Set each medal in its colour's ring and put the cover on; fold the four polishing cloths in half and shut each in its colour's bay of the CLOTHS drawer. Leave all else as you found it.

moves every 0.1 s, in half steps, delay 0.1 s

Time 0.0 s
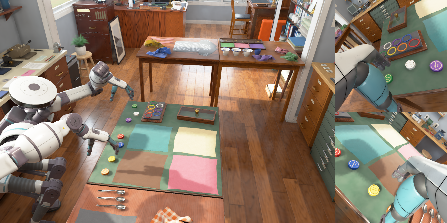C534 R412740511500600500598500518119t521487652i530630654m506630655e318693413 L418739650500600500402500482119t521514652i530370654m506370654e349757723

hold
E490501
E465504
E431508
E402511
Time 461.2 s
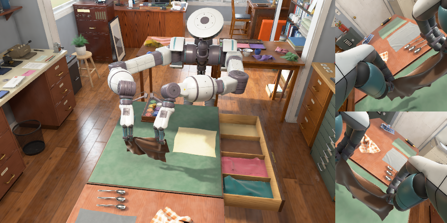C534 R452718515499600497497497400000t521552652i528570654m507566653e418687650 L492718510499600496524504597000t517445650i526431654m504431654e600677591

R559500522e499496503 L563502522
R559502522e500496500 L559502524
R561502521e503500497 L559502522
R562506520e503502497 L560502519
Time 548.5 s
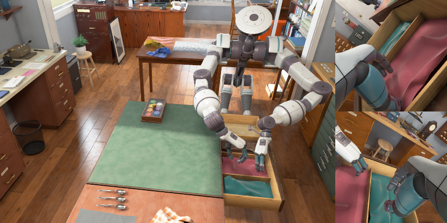C534 R591750510509599495587490452025t521536653i530581654m506581654e556694633 L638787533513597478542515590070t521487653i530397655m506397654e744710618

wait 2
L502502499
L502494499
L500482500e503486497
L497466499t500498500i500502500m500502500e502478495
L496452501t501494500i500505500m500505500e505474496
L497444503t501490500e505470496
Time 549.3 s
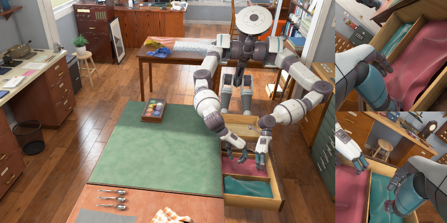C534 R591750510509599495587490452025t521536653i530581654m506581654e556695633 L638783533513596477542516589071t520488653i530397655m506397654e745708617

L497438503t501495500i500505500m500505500
L497436503t500495500i500506500m500506500
L500438504t500494500i500508500m500508500
L501444508501502502500t500491500i500510500m500510500e513472501
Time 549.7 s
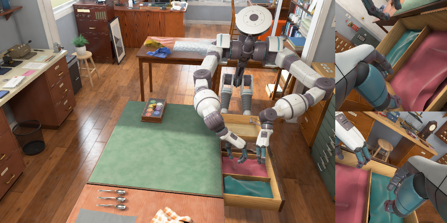C534 R591750510509599495587490452025t521536653i530581654m506581654e556694633 L638771534513596477542516589057t521481653i530404655m506404654e746702617

L506460517500510504500t500490500i500507500m500510500e529476509
L515472522501516508500t500491500i500506500m500505500
L524484530502520510500t500497500i500505500m500504500
L524480530502520512500t500497500
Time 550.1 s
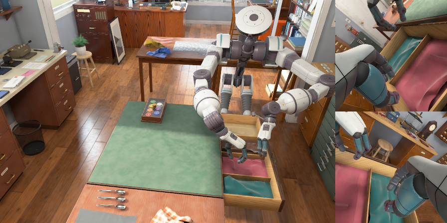C534 R591750510509599495587490452025t521536653i530581654m506581654e556694633 L639762537509597476547517587036t521470653i530414655m506415654e752698619

L522482530502520512500t500495499i500505499m500503499
L520482531502520512500t500499500i500501500m500501500
L520486531502520510500i500499500
L519486529502520510500m500499500e547486528
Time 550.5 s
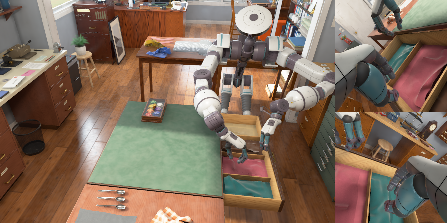C534 R591750510509599495587490452025t521536653i530581654m506581654e556694633 L643758544497597476558521579027t521466653i530419654m506418654e764697625

L521488527502520512500m500499500e545484528
L521488528502520512500
L521488528502520510500
L521488527502518510500
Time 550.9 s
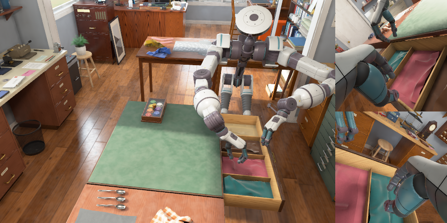C534 R591750510509599495587490452025t521536653i530581654m506581654e556694633 L647755550487597478567525570030t521467653i530417655m506417654e774694631

L517490522502516510500
L515492518503514507500
L511494513
L507496508501506504500
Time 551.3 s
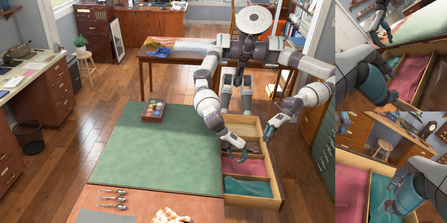C534 R591750510509599495587490452025t521536653i530581654m506581654e556694633 L650753555479596480573529562031t521468653i530417655m506417654e780692636

hold
hold
L500500500
hold
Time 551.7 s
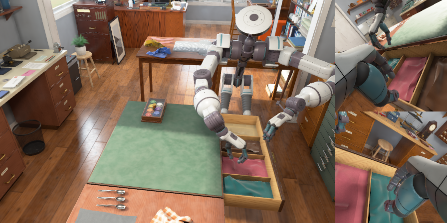C534 R591750510509599495587490452025t521536653i530581654m506581654e556694633 L651752556477595481574530560031t521468653i530417655m506417654e782691637

L500500500t500502500i500498500m500498500
L495504493499496498500t500505500i500495500m500495500
L491506486499492496500t500508500i500492500m500492500
L485508476500486494500t500510500i500490500m500490500
L480508465499482492500t500511500i500489500m500489500
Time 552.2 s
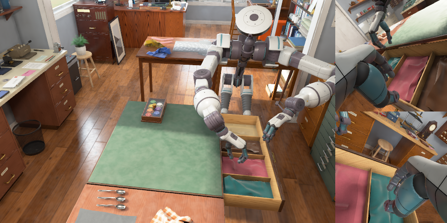C534 R591750510509599495587490452025t521536653i530581654m506581654e556694633 L650753555478596481573529562040t521472653i530412655m506412654e780692636

L476512460497480493500t500512500i500489500m500488500e456512467
L475514456497478491500i500492500e453510466
L473514457496478489500i500495500
L471512457496478489500
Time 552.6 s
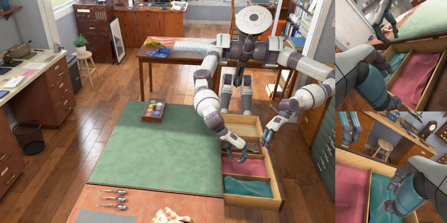C534 R591750510509599495587490452025t521536653i530581654m506581654e556695633 L646755546487597478565526572066t521485653i530399655m506398654e772695629

L471514455497478491500
L472518453497476491500
L472520453496476489500e432510466
L471518455496478489500e430506466
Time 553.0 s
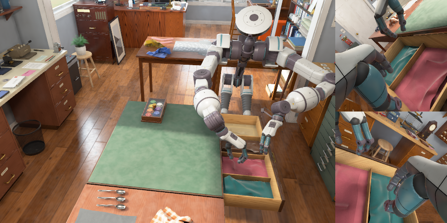C534 R591750510509599495587490452025t521536653i530581654m506581654e556694633 L641758537497597475554523581069t521487653i530397655m506397654e760698622

L472522459497478491500e434508471
L479534465497482491500
L488546474497488493500
L496558484
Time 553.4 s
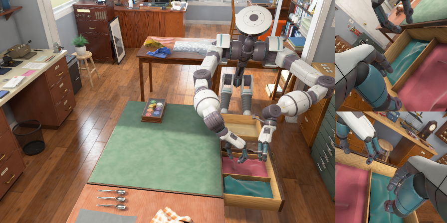C534 R591750510509599495587490452025t521536653i530581654m506581654e556695633 L636763528507596474543521588069t521487653i530397655m506397654e746700616

L499564492
L499564496e491530503
L497552497e490522502
L497542497e493520503
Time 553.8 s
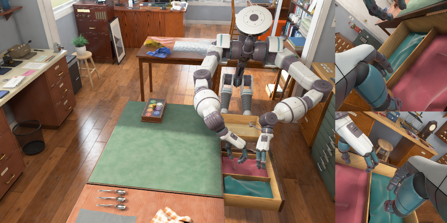C534 R591750510509599495587490452025t521536653i530581654m506581654e556694633 L635776526510596474541520589069t521487653i530397655m506397654e742706616

L499530498e497516503
L501520497e499510503
L501510497
hold
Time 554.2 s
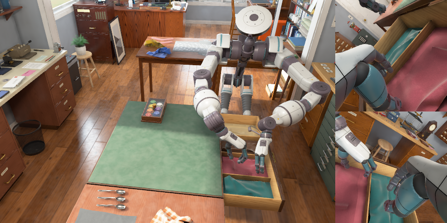C534 R591750510509599495587490452025t521536653i530581654m506581654e556694633 L635782525510596473541521589069t521487653i530397655m506397654e741710616

hold
hold
L501508502
L501516502
L501518502
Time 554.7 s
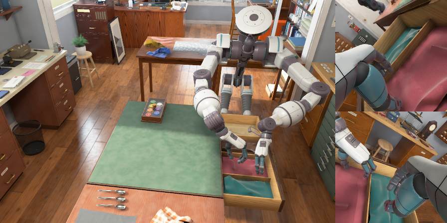C534 R591750510509599495587490452025t521536653i530581654m506581654e556694633 L635784525510596473541521589069t521487653i530397655m506397654e740710616

L501514502
L501510502
L498508501
hold
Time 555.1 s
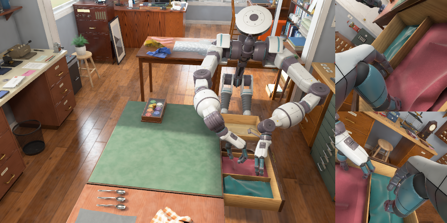C534 R591750510509599495587490452025t521536653i530581654m506581654e556694633 L635786525510596473541521589069t521487653i530397655m506397654e740712617

Lt501501500
hold
Lt502501500
hold
L501506504
L503506507
L502506512t503502501
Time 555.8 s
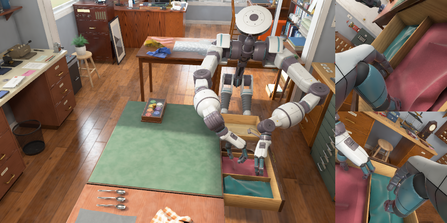C534 R591750510509599495587490452025t521536653i530581654m506581654e556694633 L635786526510596473541520589069t520486653i530397655m506397654e740712617

L504506516
L504506518t503504501
L504506516
L504506516t502506500e510498503
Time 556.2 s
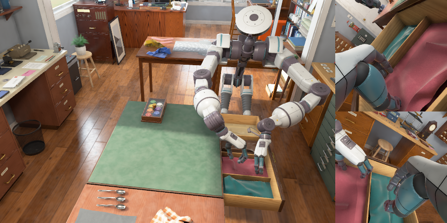C534 R591750510509599495587490452025t521536653i530581654m506581654e556694633 L635786528510596473541520589067t521484654i530397655m506397654e742713617

L505508513
L505508513t502506500
L503508514t502506500
L502508510t502507500
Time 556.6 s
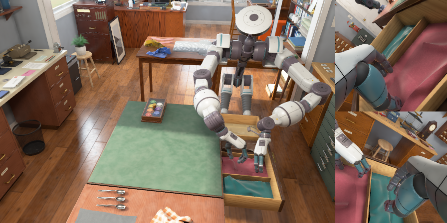C534 R591750510509599495587490452025t521536653i530581654m506581654e556694633 L636786531510596473541521589068t522485653i530397655m506397654e743712618

hold
hold
L500506496495500504500t502507500
L499504492491500505500
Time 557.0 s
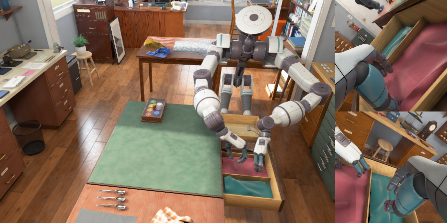C534 R591750510509599495587490452025t521536653i530581654m506581654e556694633 L636786532510596473541521589069t522487653i530397655m506397654e744712618

L500504487489500506500
L498504484487500505500t501503500
L497506482485500506500t501499500
L497506482485500506500t501496500
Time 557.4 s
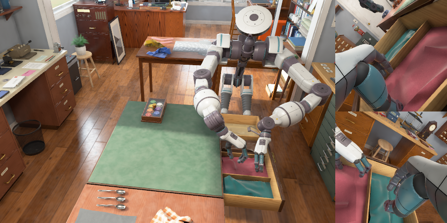C534 R591749510509599495587490452025t521536653i530581654m506581654e556694633 L635785529506594467540528587078t522495653i530397655m506397654e745714619

L499508479486500507500t501494500
L498506477488500507500t501493500e500514504
Lt502493500
L499508492t502494500
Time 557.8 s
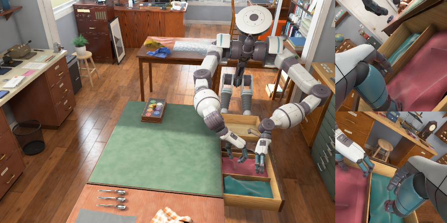C534 R591749510509599495587490452025t521536653i530581654m506581654e556694633 L634784525503592460539535585073t521490653i530397655m506397654e745717620

hold
hold
Lt501498501
Lt501499501
L499506492
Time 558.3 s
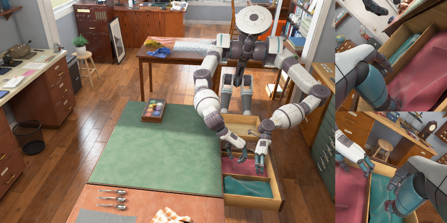C534 R591750510509599495587490452025t521536653i530581654m506581654e556694633 L634785525503591460539536585068t522485653i530397655m506397654e744717620

L496506484
R499502498 L494506479t501501500
L496504478
L497504480
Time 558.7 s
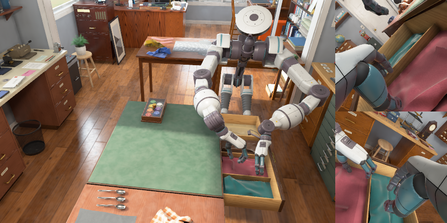C534 R591750510509599495587490452025t521536653i530581654m506581654e556694633 L633784522503591460539536585069t522486653i530397655m506397654e743717619

L498504484t501501500
L500504489
L500506494t500501500
L500506494
